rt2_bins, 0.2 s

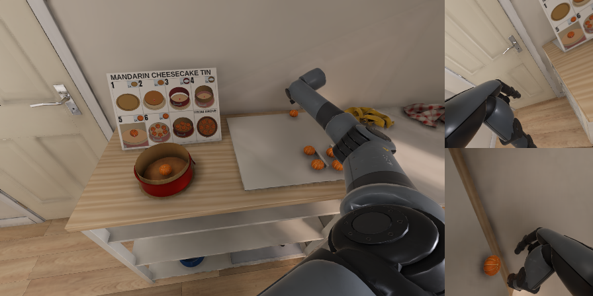R 650 -737 92, 3 -53 -85, 99 -12 11, 25, tips 17 18 123, 26 75 125, 6 43 75, -13 40 66. L 563 381 154, 0 0 -100, -100 0 0, 66, tips 17 11 123, 28 -100 125, 6 -44 75, -13 -40 67. Base. Head -28 43. Camera 124 -39 516, 65 -34 -68, -47 -88 0

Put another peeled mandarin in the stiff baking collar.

0 128 128 112 128 128 128 158 128 121 128 129 136 128 128 128 128 128 128 128 128 128 128 128 128 128 78 128 128 128 128 128 128 128 128 128 128 128 128 128 128 128 128 128
